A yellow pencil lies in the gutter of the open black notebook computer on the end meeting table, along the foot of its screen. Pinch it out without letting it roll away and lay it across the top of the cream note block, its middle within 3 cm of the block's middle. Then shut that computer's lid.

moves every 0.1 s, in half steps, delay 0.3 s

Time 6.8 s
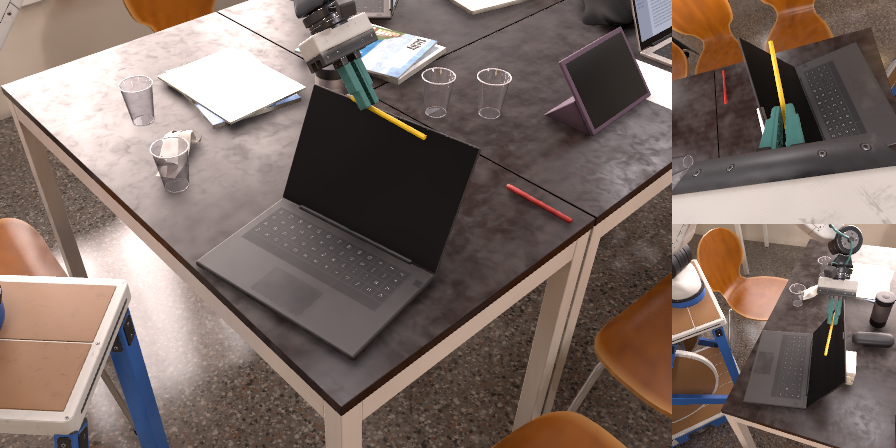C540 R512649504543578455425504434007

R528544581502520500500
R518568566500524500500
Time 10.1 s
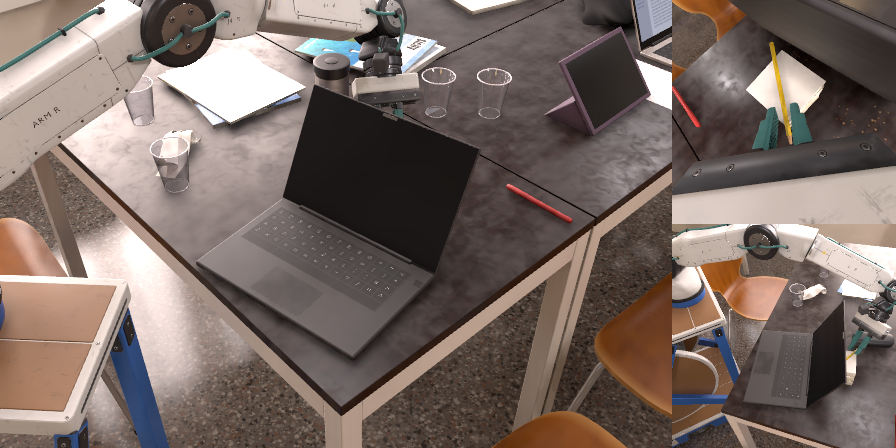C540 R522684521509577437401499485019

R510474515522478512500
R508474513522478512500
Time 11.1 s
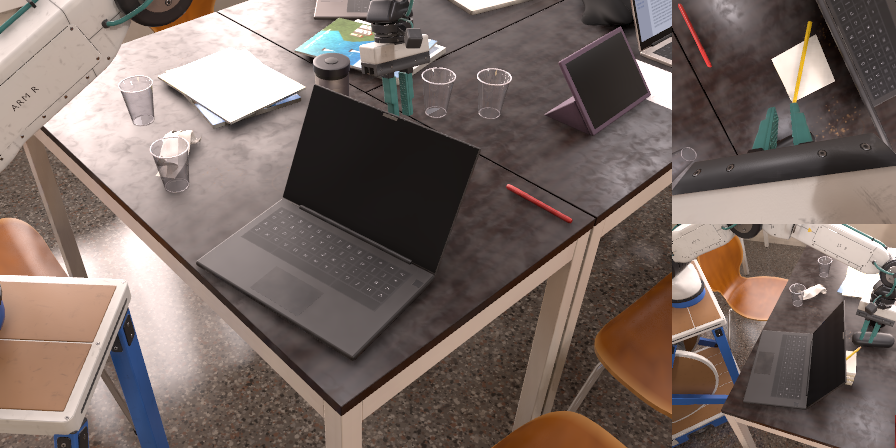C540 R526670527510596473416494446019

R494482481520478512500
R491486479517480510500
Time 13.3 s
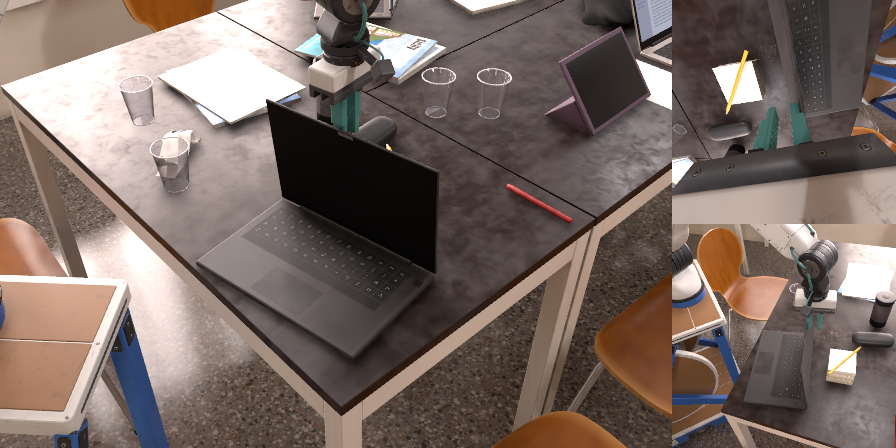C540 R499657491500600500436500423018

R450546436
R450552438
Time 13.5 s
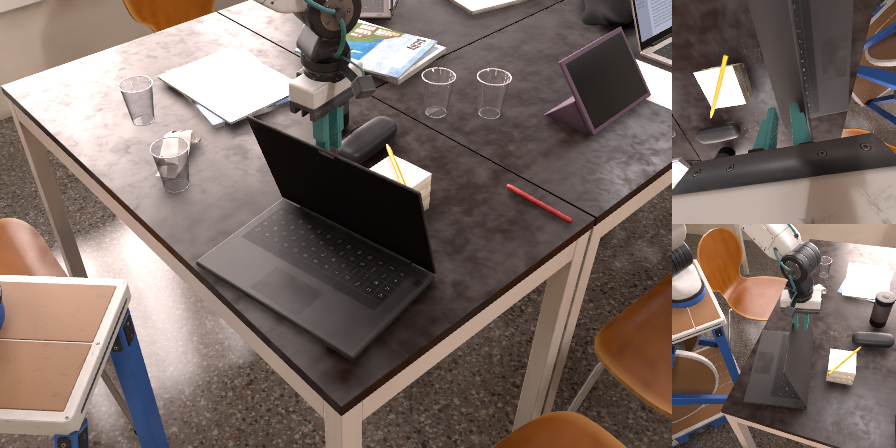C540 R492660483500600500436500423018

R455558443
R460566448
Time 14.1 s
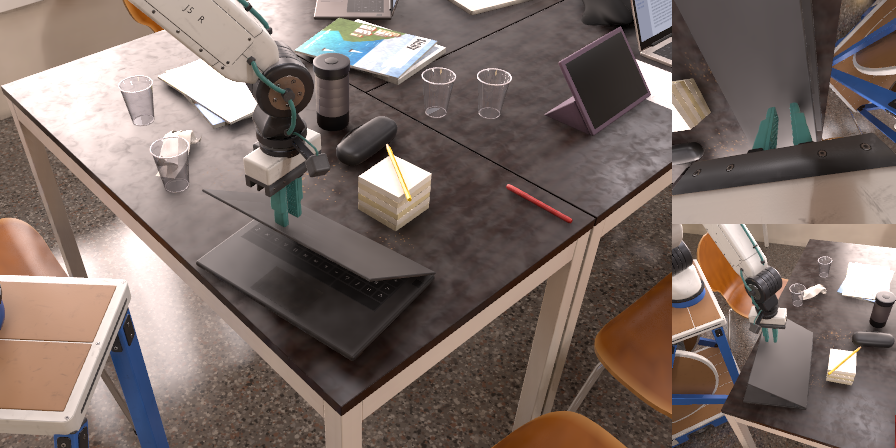C540 R477678464500600500436500423018

R491566489
R495550493
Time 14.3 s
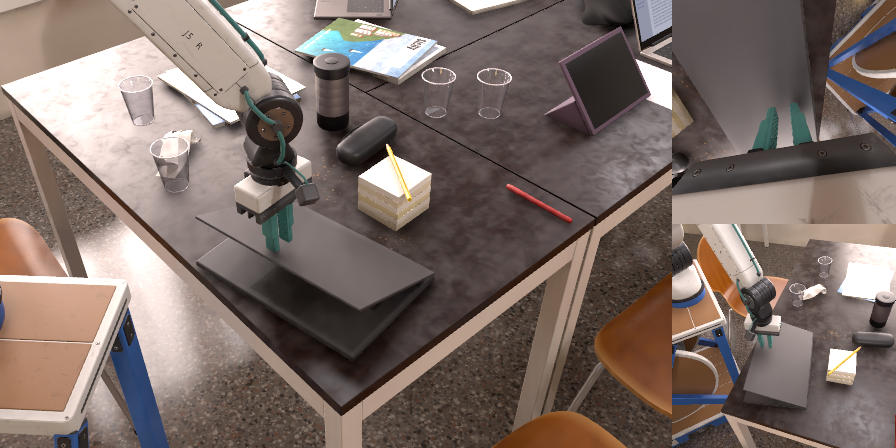C540 R474688461500600500436500423018

R498534496
R498522498
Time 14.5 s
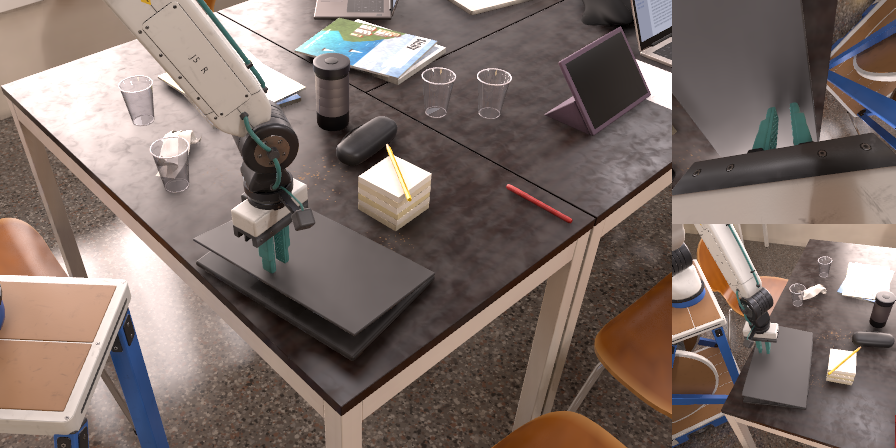C540 R472696459500600500436500423018

R498512498
R500504500
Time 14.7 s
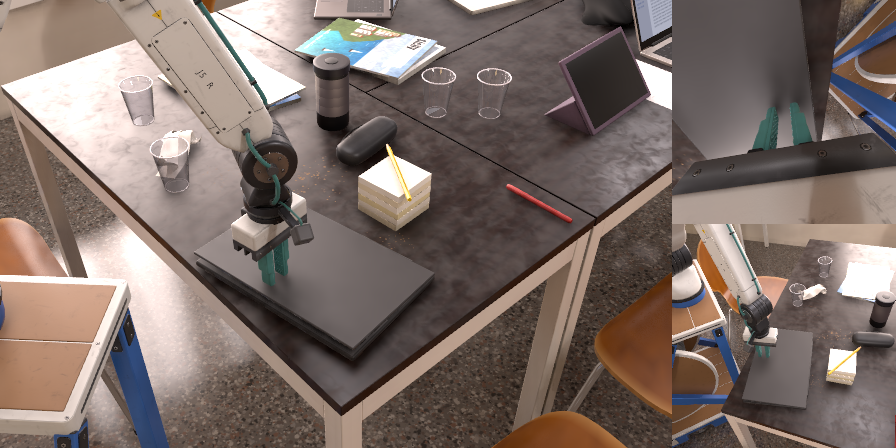C540 R472701458500600500436500423019

hold
hold
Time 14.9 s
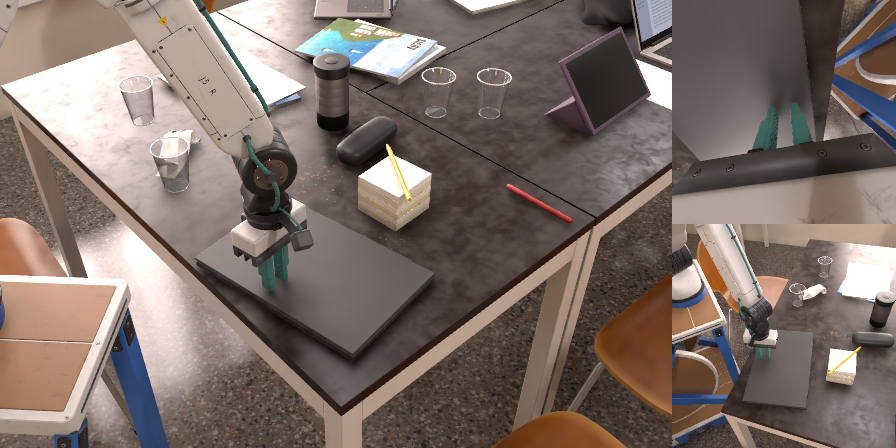C540 R472703458500600500436500423019

R500484498
R499464494500500500540
R497440490500500500540
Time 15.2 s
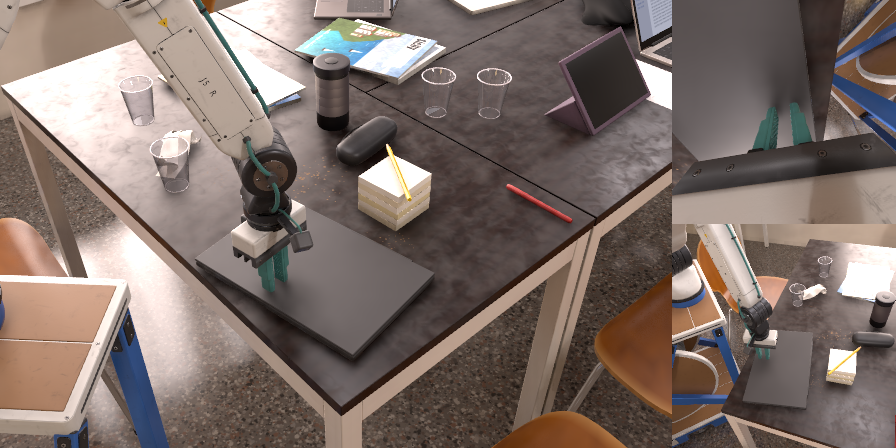C540 R472703458500600500436500423018

R495424491500500500540
R493416491500500500540
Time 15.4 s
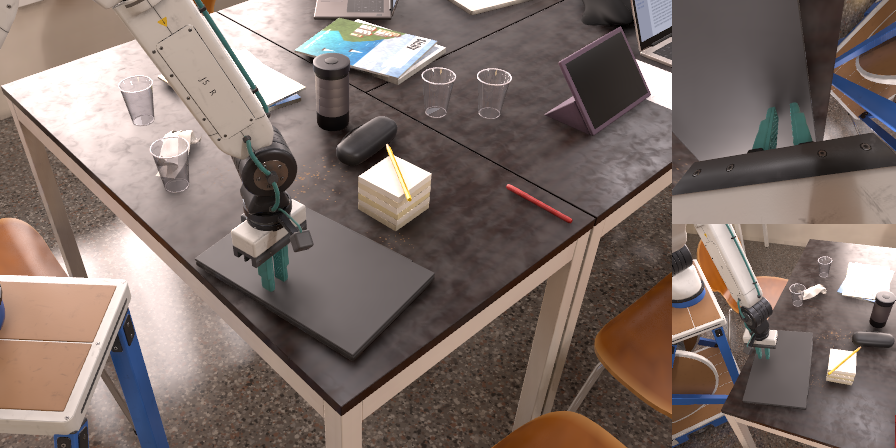C540 R472702458500600500436500423019

R493418493500500500540
R495434493500500500540
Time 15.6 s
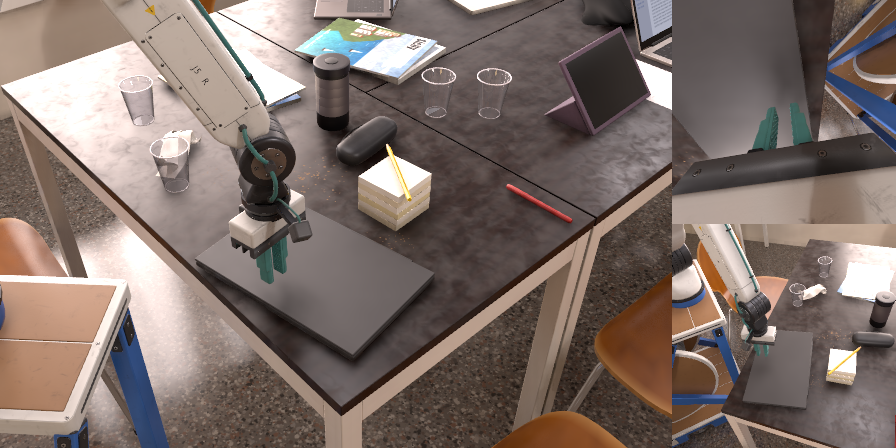C540 R472696457500600500436500423027

R497454494500500502540
R498478498500500502525
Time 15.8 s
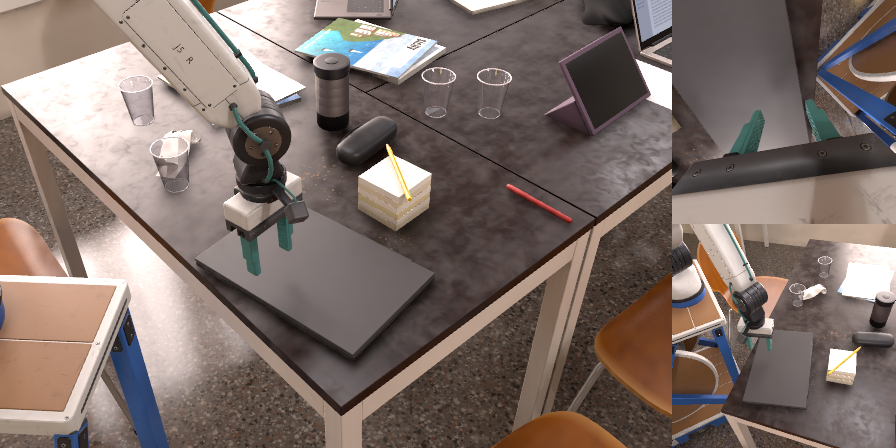C540 R471686456500600500436500423059

R498494500
R500500500
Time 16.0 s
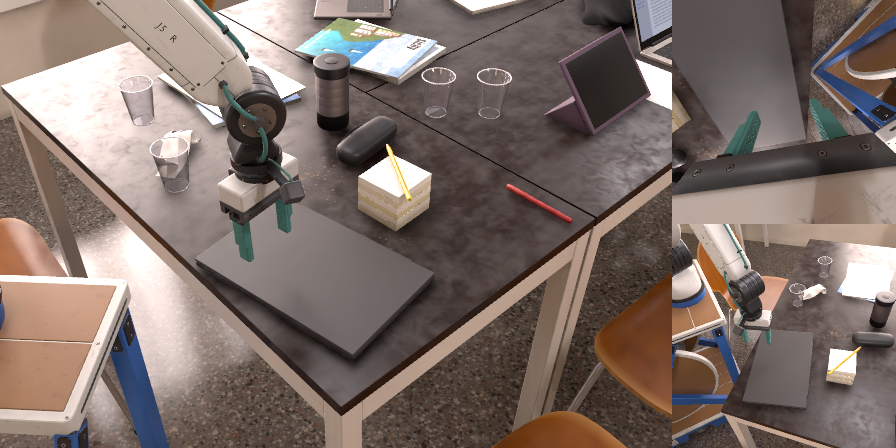C540 R470679455501600500436500423085

hold
hold
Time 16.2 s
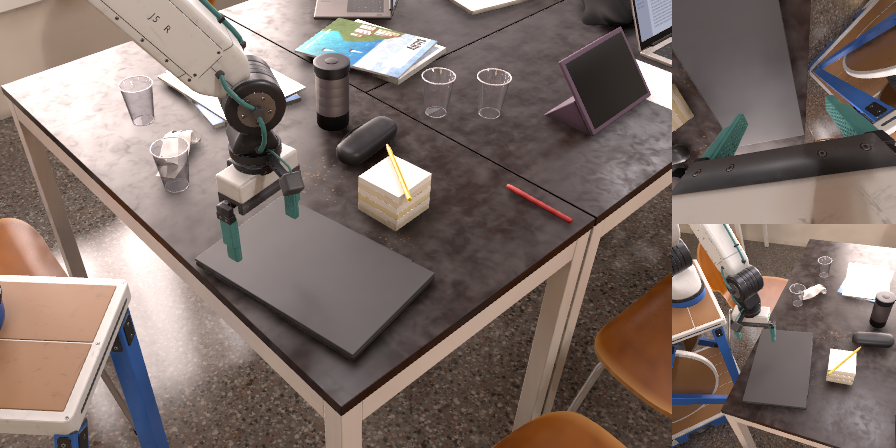C540 R470676455500600500436500423110

hold
hold
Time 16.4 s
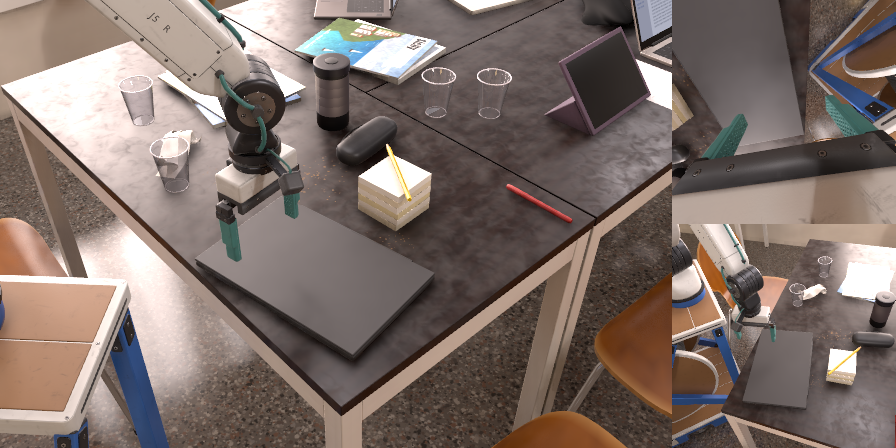C540 R470676455500600500436500423110

hold
hold
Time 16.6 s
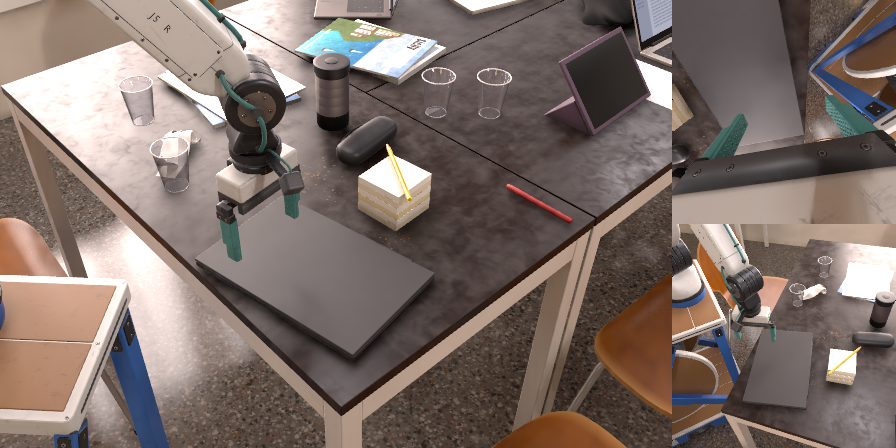C540 R470676455500600500436500423110

hold
hold
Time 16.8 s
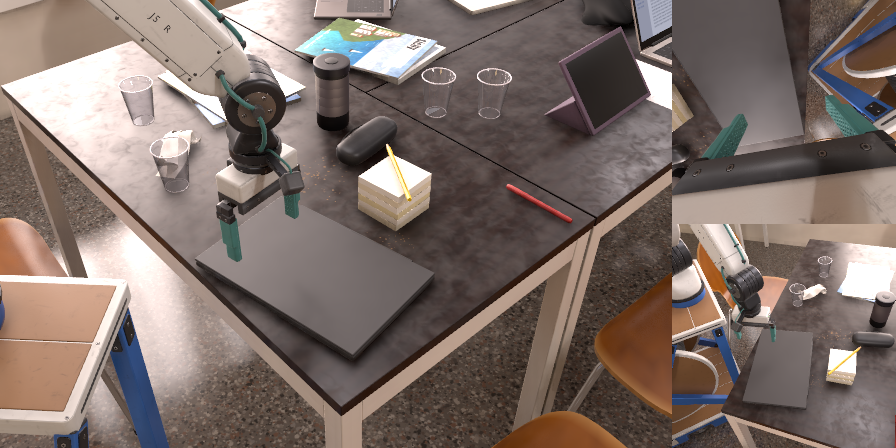C540 R470676455500600500436500423110

hold
hold
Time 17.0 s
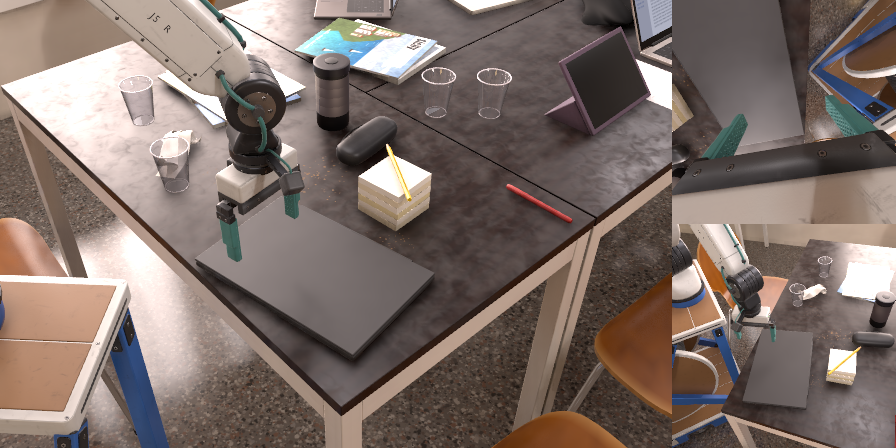C540 R470676455500600500436500423110

done
